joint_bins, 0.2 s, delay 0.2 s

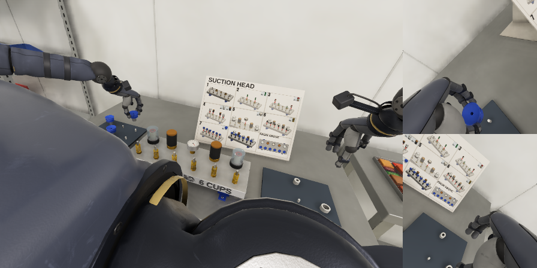R joints 124 89 -114 112 78 -65 26, 490 -442 207, 0 0 -100, 100 -2 0, 52, tips 15 13 124, 24 80 126, 6 80 126, -10 40 66, -21 39 60. L joints 96 56 -109 94 70 -44 38, 622 284 95, 0 0 -100, -98 19 0, 30, tips 15 -23 124, 24 -68 125, 6 -68 125, -10 -41 57, -21 -40 52. Torso joints 705. Base. Camera 20 -189 489, 81 21 -55, 30 -95 8

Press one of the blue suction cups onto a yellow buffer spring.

128 127 128 128 128 128 129 138 128 128 128 128 128 128 128 128 128 128 128 128 128 128 128 135 120 133 142 128 116 139 40 128 128 128 128 128 128 128 128 128 128 127 127 128 127 127 128 128 128 128
